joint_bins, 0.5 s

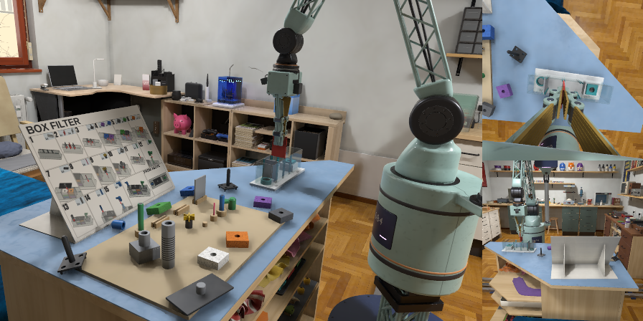R joints 34 18 137 0 25 3, 430 -271 156, 0 0 -100, -60 -80 0, 3. Torso joints 31. Base. Camera 751 1014 465, -14 -95 -29, -99 13 6

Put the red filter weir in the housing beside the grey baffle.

127 131 130 126 123 131 0 128 128 128 128
